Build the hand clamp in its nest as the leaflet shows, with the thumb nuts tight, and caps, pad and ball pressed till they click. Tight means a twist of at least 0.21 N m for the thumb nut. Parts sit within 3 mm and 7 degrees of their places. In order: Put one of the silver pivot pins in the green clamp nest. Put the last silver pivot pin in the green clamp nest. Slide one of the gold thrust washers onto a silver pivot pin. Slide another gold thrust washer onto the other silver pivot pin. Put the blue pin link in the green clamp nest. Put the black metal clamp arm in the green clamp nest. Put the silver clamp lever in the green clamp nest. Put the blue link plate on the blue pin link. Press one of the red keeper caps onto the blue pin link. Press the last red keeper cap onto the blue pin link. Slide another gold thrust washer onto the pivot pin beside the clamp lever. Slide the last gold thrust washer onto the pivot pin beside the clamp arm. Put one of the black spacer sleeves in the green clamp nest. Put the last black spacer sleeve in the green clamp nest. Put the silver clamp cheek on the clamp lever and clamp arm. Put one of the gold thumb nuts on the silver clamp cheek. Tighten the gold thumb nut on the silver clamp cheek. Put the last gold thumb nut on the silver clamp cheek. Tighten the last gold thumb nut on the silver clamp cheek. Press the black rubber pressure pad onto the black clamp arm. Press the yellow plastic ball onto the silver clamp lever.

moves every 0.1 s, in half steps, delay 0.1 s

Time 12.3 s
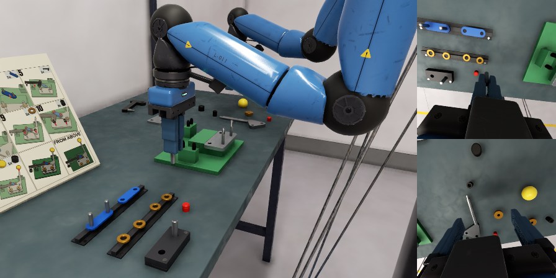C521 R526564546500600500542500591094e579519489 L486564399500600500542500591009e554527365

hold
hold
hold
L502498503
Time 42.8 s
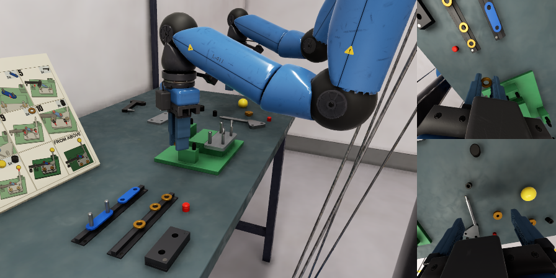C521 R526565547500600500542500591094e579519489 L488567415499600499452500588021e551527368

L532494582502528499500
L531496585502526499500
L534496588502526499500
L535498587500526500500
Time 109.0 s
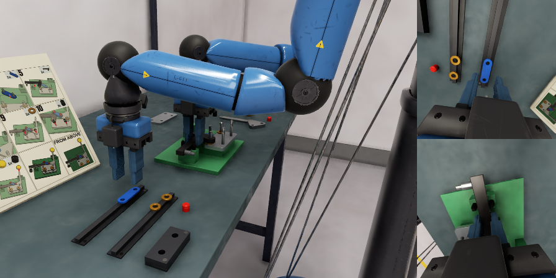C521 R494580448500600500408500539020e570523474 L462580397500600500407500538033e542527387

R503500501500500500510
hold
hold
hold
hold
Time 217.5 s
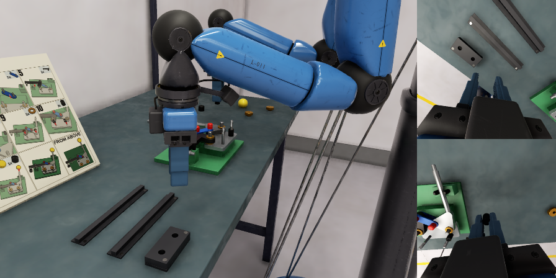C521 R510566501500600500527500596015e586527486 L490566374500600500483500599032e567526388

R503496424500494500500
R503498424500494500500
R504500426
R505500427497496499500
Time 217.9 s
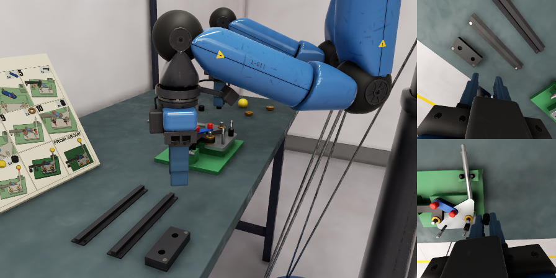C521 R511565484500600501523499597015e588527484 L490566374500600500483500599032e567526388

R505500427497494499500
R503502428498494501500
R501500432500496500500
R501498440500496500500
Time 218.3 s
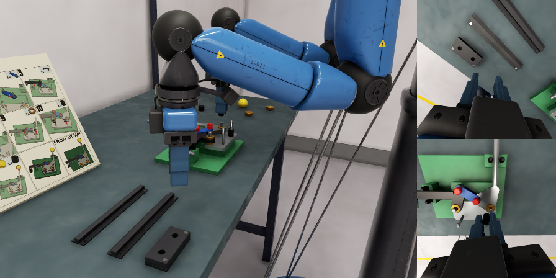C521 R512565468500600500519500598015e588527482 L490566374500600500483500599032e567526388

R502498448
R502498456497498499500
R501498466497498499500
R501500473500498500500
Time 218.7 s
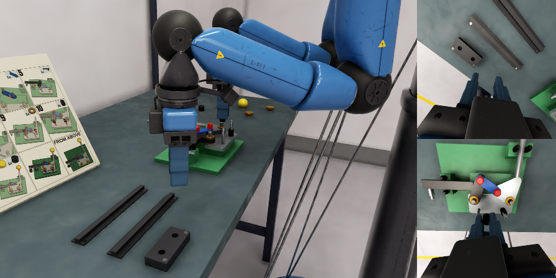C521 R512565456500600500517500599015e586527480 L490566374500600500483500599032e567526388

R501500480500498500500
R501498490
R499498496
hold
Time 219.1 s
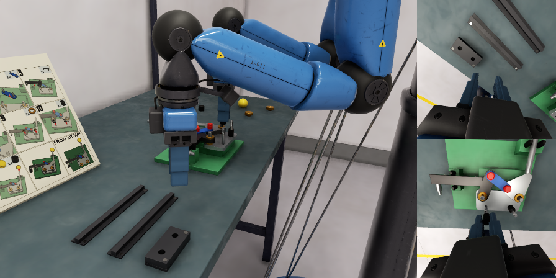C521 R513565452500600500516500599015e585527479 L490566374500600500483500599032e567526388

hold
hold
R501502502
R501506502
R503508501
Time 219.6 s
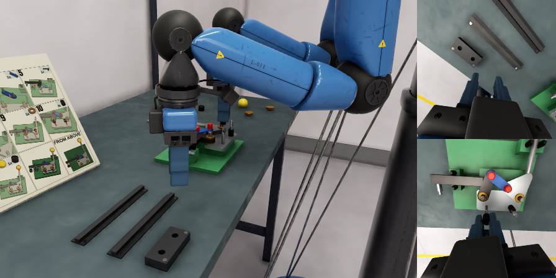C521 R513565452500600500516500599015e585527479 L490566374500600500483500599032e567526388

R502508499
hold
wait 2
R500500500
R500502500
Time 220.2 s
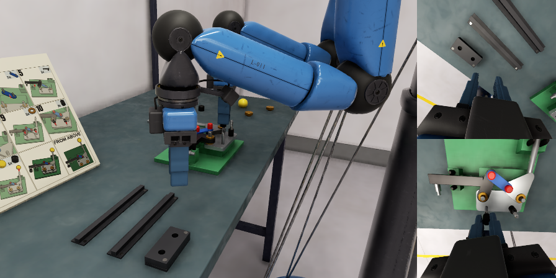C521 R513566451500600500516500599015e586527479 L490566374500600500483500599032e567526388

R502504499
R502506499
R500506500
R498506501
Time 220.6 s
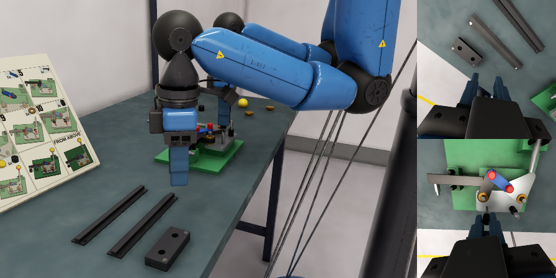C521 R513568451500600500516500599015e586527479 L490566374500600500483500599032e567526388

R498508501
R498510501
R500510500500500500505
R500510500
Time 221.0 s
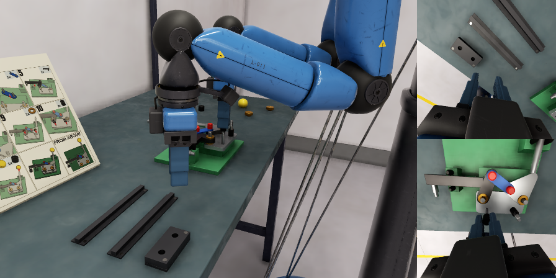C521 R513569451500600500516500599014e586527479 L490566374500600500483500599032e567526388

R500510500
R500512500
R500512500
R500510500
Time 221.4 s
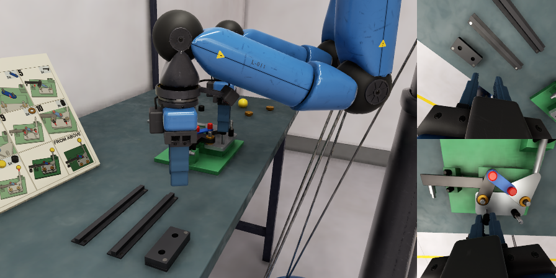C521 R513572451500600500516500599014e586527479 L490566374500600500483500599032e567526388

R499510498
R499510498
R500510500
R498510501
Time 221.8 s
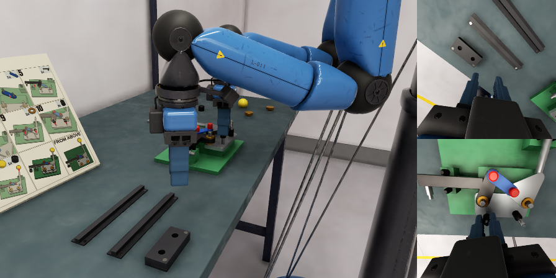C521 R513574451500600500516500599014e587527480 L490566374500600500483500599032e567526388

R498510501
R498510501
R498510501
R500510500
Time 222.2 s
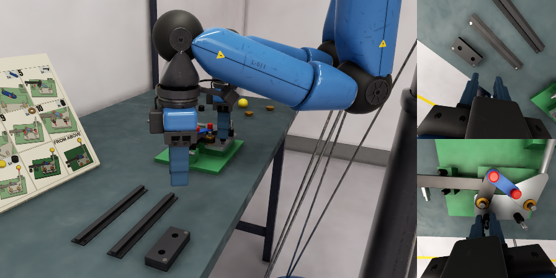C521 R513577451500600500516500599014e587527480 L490566374500600500483500599032e567526388

R500508500
R500506500
hold
R499502498
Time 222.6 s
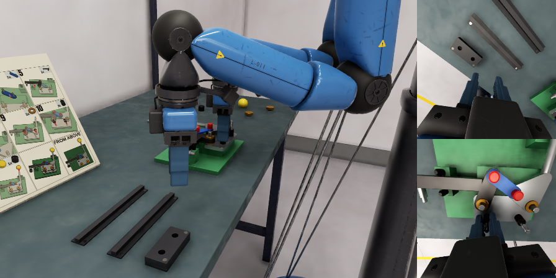C521 R513578451500600500516500599014e587527480 L490566374500600500483500599032e567526388

R499502498
hold
R500500500
hold
hold
R500500500500500500515
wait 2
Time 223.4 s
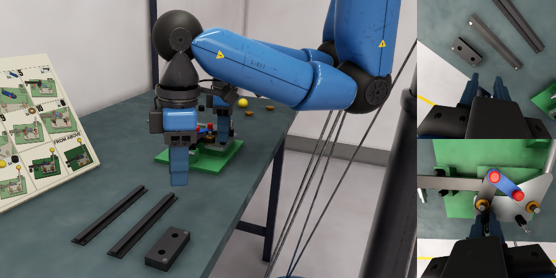C521 R513579451500600500516500599014e587527480 L490566374500600500483500599032e567526388

hold
hold
hold
hold
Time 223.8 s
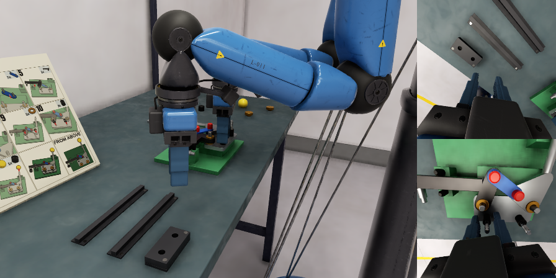C521 R513579451500600500516500599029e587527480 L490566374500600500483500599032e567526388

hold
R500496500500500500540
R500494500500500500540
R500488500500500500533
R500480500
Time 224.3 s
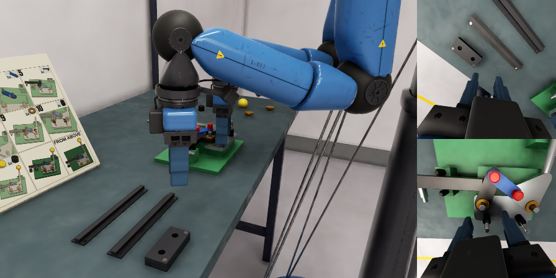C521 R513578451500600500516500599065e587527480 L490566374500600500483500599032e567526388

R500474500
R501468502
R498462504
R494460509500498500500
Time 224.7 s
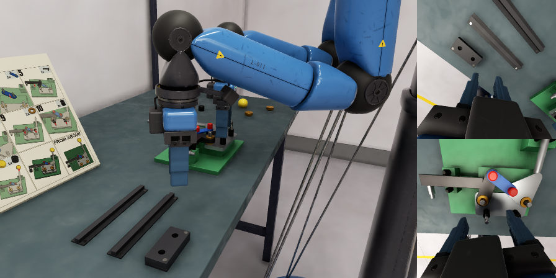C521 R513573451500600499516501599077e587527480 L490566374500600500483500599032e567526388

R482468524500494500500
R470482539500490500500
R462492548500482500500
R458498553502474499500
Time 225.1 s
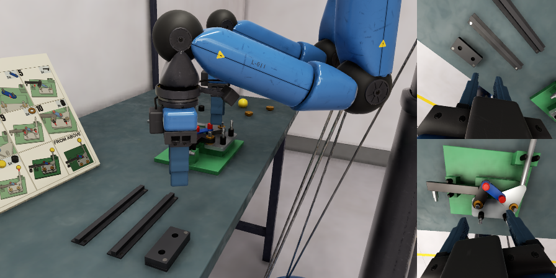C521 R509566456500600499512501599077e583526479 L490566374500600500483500599032e567526388

R457502555503472501500
R458502553501472502500
R460502552500470500500
R463502553500470500500
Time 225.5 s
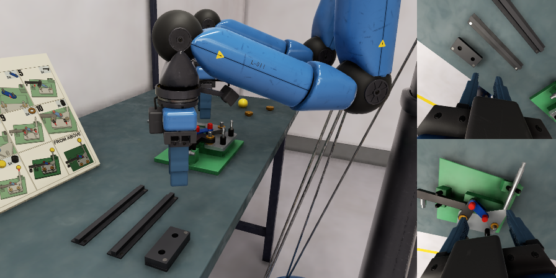C521 R498566470500600499488501599077e577525480 L490566374500600500483500599032e567526388

R462500551501472502500
R461500550501472502500
R460502552500472500500
R460502552500472500500
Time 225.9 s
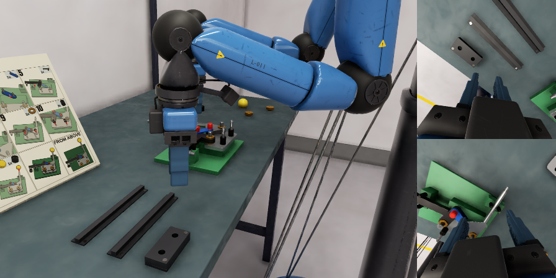C521 R490567481500600499466501594077e569523483 L490566374500600500483500599032e567526388

R461502554503472501500
R461500554503472501500
R461498554501472502500
R460498552501470502500
